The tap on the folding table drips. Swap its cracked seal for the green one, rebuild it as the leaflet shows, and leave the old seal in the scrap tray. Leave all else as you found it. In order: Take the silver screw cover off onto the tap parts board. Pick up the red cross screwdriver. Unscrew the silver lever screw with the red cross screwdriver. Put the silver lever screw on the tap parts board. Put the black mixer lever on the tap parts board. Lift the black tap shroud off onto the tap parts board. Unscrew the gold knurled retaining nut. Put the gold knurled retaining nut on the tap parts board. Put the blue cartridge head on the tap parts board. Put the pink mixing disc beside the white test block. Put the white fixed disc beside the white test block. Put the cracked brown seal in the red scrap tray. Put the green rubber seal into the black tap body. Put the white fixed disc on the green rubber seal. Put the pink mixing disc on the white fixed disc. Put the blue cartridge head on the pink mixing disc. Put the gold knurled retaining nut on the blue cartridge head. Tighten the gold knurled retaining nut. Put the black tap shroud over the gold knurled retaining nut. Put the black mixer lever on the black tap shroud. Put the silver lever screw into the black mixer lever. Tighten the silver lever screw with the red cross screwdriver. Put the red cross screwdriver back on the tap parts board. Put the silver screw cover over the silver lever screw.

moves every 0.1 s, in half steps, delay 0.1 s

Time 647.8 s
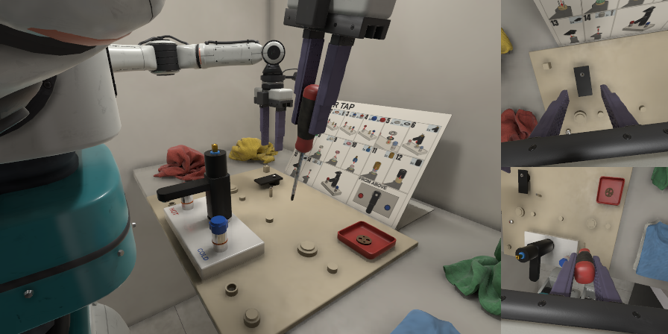C521 R521526346488598518552521417029e537475262 L514568445499600499554500416061e440500442

L508560509e506520494
L504552504
L501544501
L500534500
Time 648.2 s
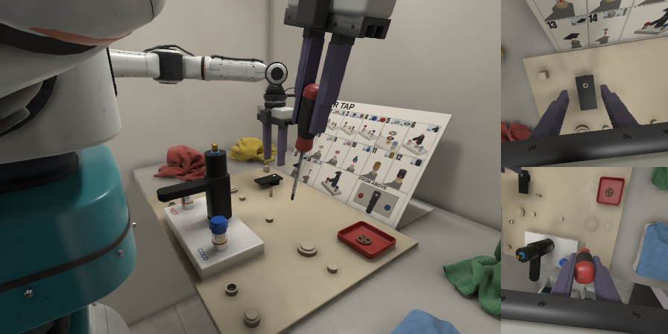C521 R521526346488598518552521417029e537475262 L516581447499600499554500416061e442505441

L501526499
L500520500
L500514500
L500508500
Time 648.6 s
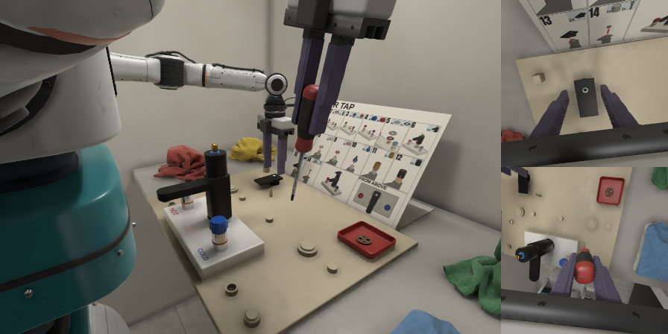C521 R521526346488598518552521417029e537475262 L516587447499600500554500416061e443508440

hold
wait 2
L499502499
L499506499
L500512497
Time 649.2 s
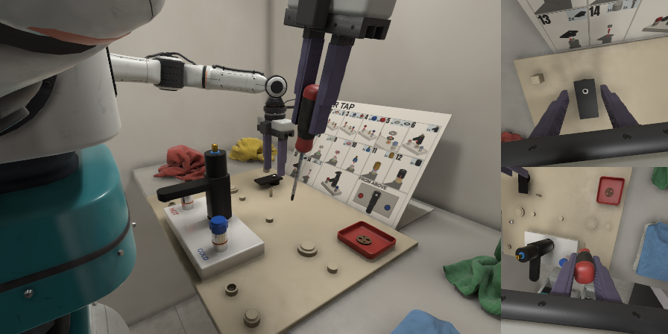C521 R521526346488598518552521417029e537475262 L516589447499600500554500416061e443509440

L500514497
L501514499
L500514500
L500516500
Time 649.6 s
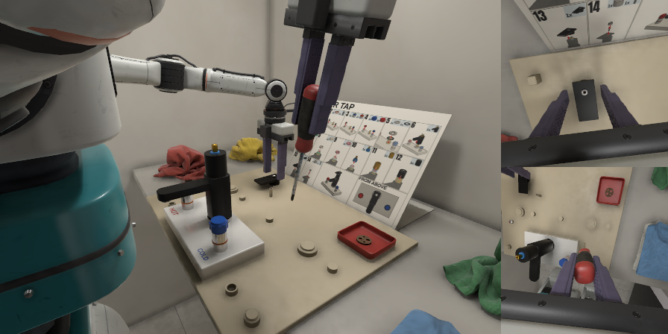C521 R521526346488598518552521417029e537475262 L516592447499600500554500416061e443510440

L500516500
L501514499
L500508500
hold
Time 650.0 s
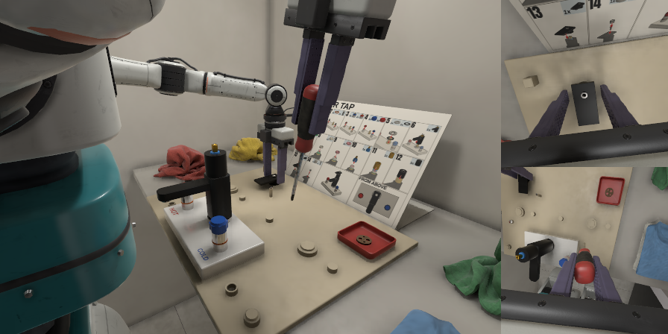C521 R521526346488598518552521417029e537475262 L516595447499600500554500416061e443512439

L500500500
hold
hold
L500500500500500500460
L500500500500500500460
L500500500500500500460
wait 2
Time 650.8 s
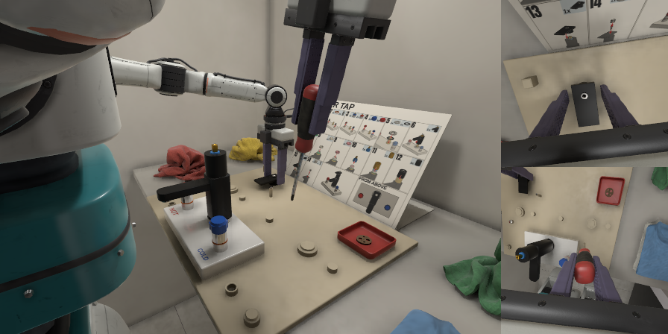C521 R521526346488598518552521417029e537475262 L516595447499600500554500416053e443512439

L501500499500500500460
L501500499500500500490
L500500500500500500490
L499500499500500500490
hold
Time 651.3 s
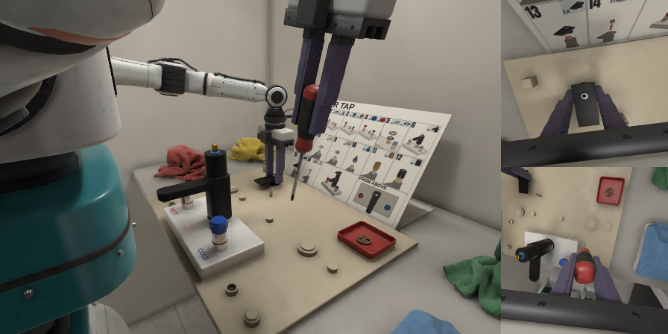C521 R521526346488598518552521417029e537475262 L516595447499600500554500416041e444512439

L500500500
hold
hold
hold
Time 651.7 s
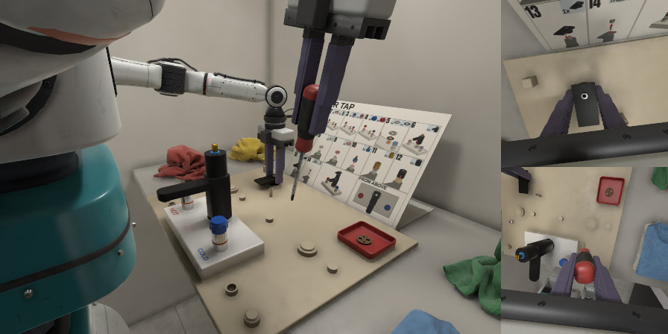C521 R521526346488598518552521417029e537475262 L516595447499600500554500416041e443512439

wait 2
L500496500
L500494500
L499492501
L499492501
L500492500
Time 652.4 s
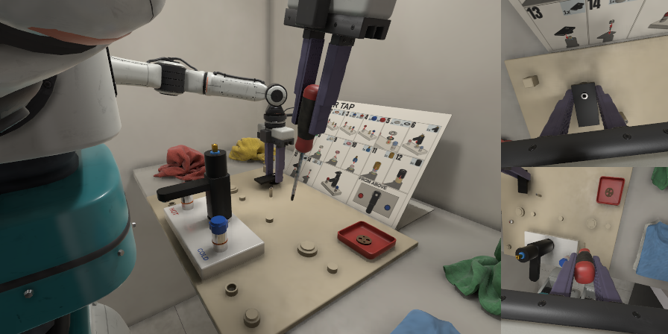C521 R521526346488598518552521417029e537475262 L516594447499600500554500416041e443512439

L500494500
L499496499
hold
hold
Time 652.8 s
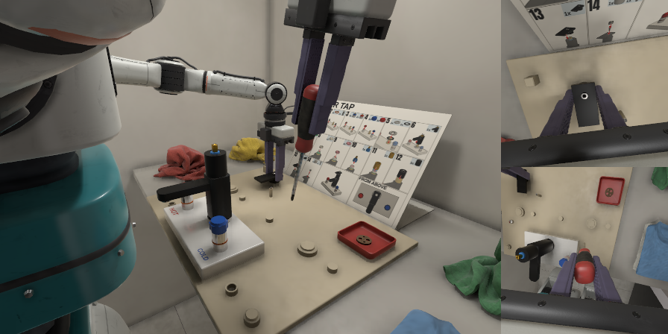C521 R521526346488598518552521417029e537475262 L516593447499600500554500416041e443511439

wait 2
L497496500
L497490500
L497482500
L499476499
L500468500
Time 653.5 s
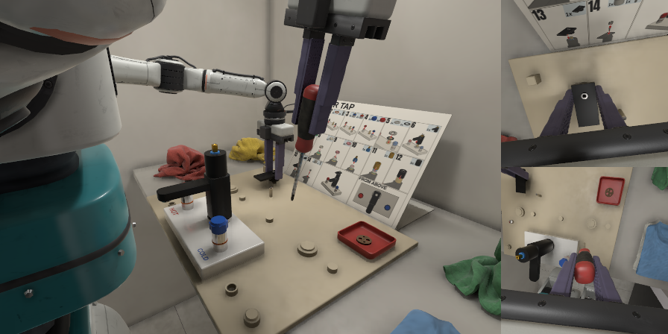C521 R521526346488598518552521417029e537475262 L515591447499600500554500416041e442510440

L499460501e497476506
L496452493e491470508
L490448484
L486446474
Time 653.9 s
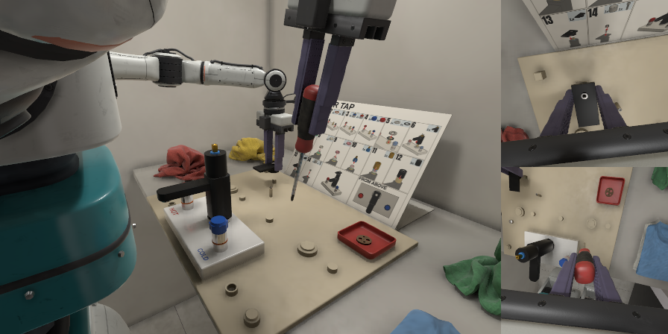C521 R521526346488598518552521417029e537475262 L515583446499600500554500416041e441506441

L484446466499502501500
L481446466
L481446466
L482448464
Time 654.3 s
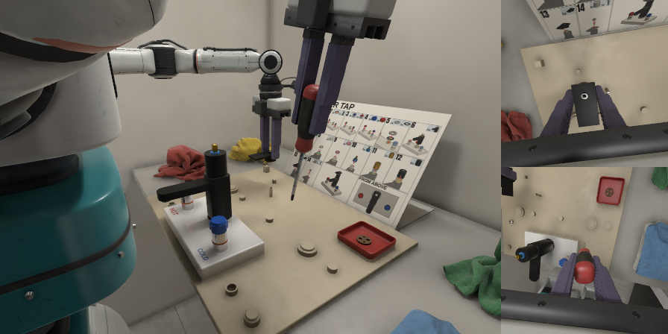C521 R521526346488598518552521417029e537475262 L511571440499600500553500415041e437501444

L484450463500502500500
L482450464e487472504
L481450466499502501500
L480450464
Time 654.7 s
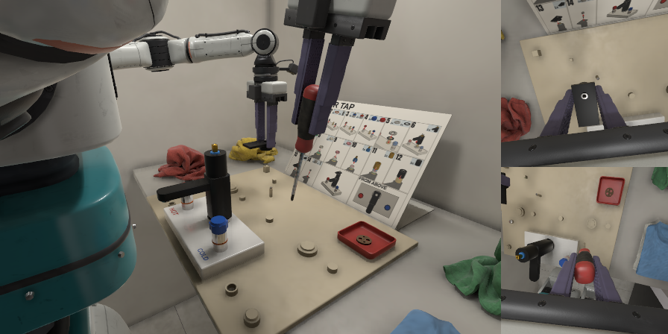C521 R521526346488598518552521417029e537475262 L508559432500600500553501415041e434495445

L478448463
L480450464
L480454461500502500500
L477458458
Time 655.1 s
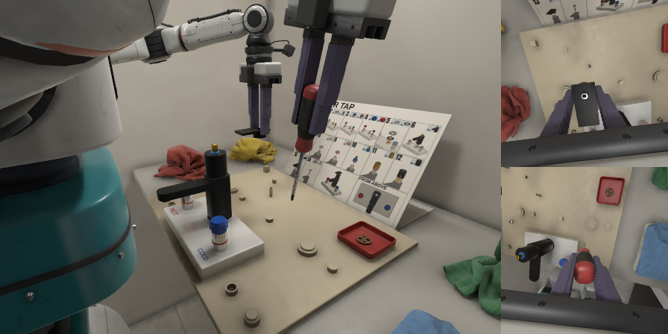C521 R521526346488598518552521417029e537475262 L503548424499600500552500415041e433490445

L476464454
L471470450
L467476446e494482500
L466484444e494482500
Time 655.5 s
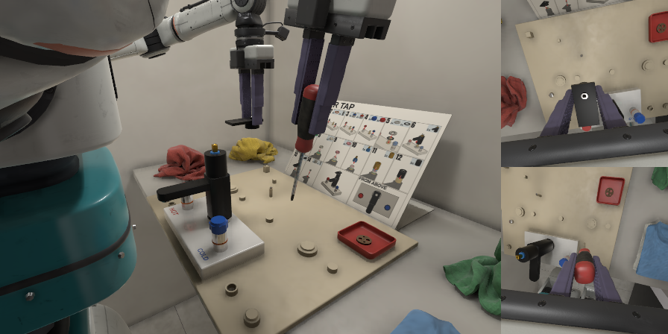C521 R521526346488598518552521417029e537475262 L497540413500600500551500414041e432487445

L466490444
L466492441
L466488441
L467490443
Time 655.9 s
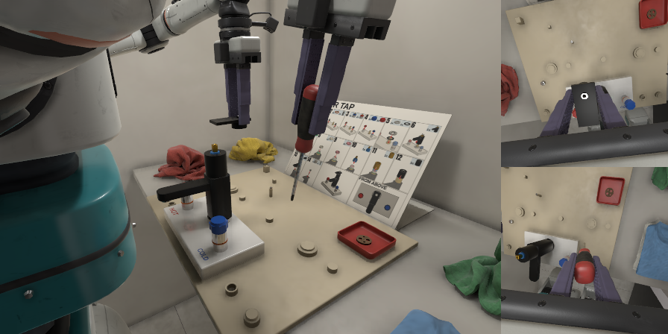C521 R521526346488598518552521417029e537475262 L490537401500600500551501414041e431484445

L467494446
L469496450
L470496457
L475500463
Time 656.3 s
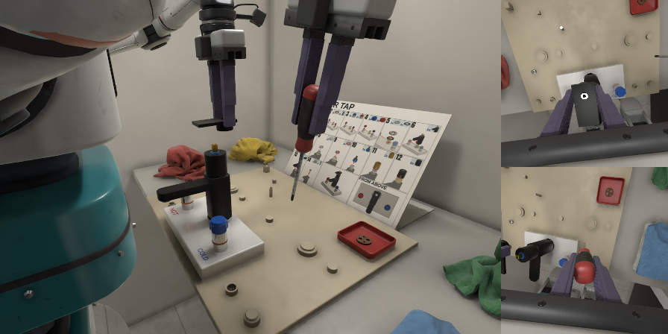C521 R521526346488598518552521417029e537475262 L483536389500600500551501414041e433482443

L481506468
L488514481499502501500e503498497
L496520493
L499518499
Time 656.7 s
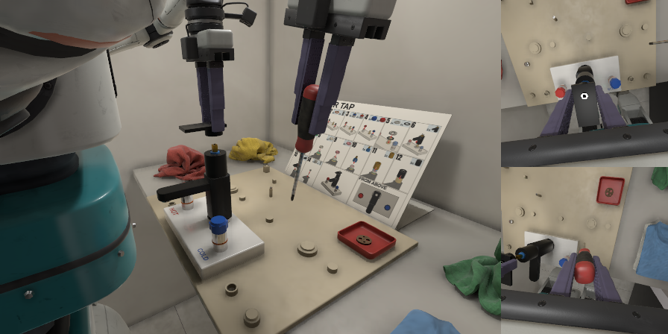C521 R521526346488598518552521417029e537475262 L478537382499600500551500414041e435481442

L500514500
hold
L500502500
hold
